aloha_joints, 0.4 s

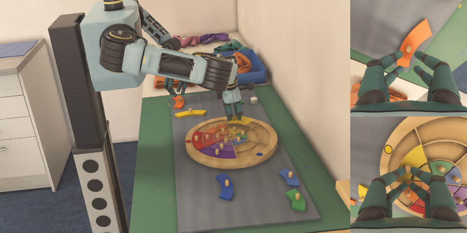R joints 73 8 -101 85 -110 66 -12, 429 66 88, 9 14 -99, 7 -99 -13, 9, tips 19 -13 131, 19 12 132, -19 8 131, -19 -9 131. L joints 61 106 -110 127 -117 48 -120, 223 422 60, 0 0 -100, -87 -49 0, 23, tips 19 19 131, 19 -19 131, -19 -19 131, -19 19 131. Torso joints 792. Base. Camera 218 -1324 812, -1 89 -45, 99 -4 -10
[1.061, 1.850, -1.922, 2.217, -2.050, 0.835, -2.097, 0.20, 0.019, 0.019, 0.131, 0.019, -0.019, 0.131, -0.019, -0.019, 0.131, -0.019, 0.019, 0.131, 1.267, 0.147, -1.770, 1.477, -1.928, 1.156, -0.208, 0.08, 0.019, -0.013, 0.131, 0.019, 0.012, 0.132, -0.019, 0.008, 0.131, -0.019, -0.009, 0.131, 0.792, 0.000, 0.000, 0.000]

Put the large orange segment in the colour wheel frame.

[1.060, 1.849, -1.922, 2.222, -2.056, 0.836, -2.089, 0.20, 0.019, 0.019, 0.131, 0.019, -0.020, 0.131, -0.019, -0.019, 0.131, -0.019, 0.020, 0.131, 1.268, 0.151, -1.770, 1.482, -1.929, 1.156, -0.208, 0.04, 0.019, -0.012, 0.131, 0.019, 0.009, 0.131, -0.019, 0.008, 0.131, -0.019, -0.010, 0.131, 0.792, 0.000, 0.000, 0.000]
